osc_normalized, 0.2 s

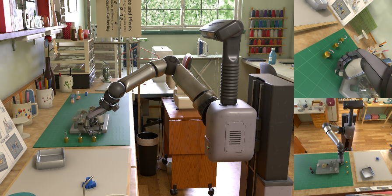R 568 -145 25, 0 0 -100, 100 0 0, 20, tips 12 23 104, 20 56 105, 5 54 105, -9 36 47. Base. Camera 427 1211 496, -6 -97 -23, -100 6 0

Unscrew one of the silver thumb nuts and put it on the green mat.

[-0.001, -0.001, -0.012, 0.000, 0.000, 0.000, 0.87, 0.000, 0.000, 0.000, 0.000, -0.007, -0.001, 0.000, 0.000, 0.000, 0.000, 0.000, 0.000, 0.000, 0.000, 0.000]
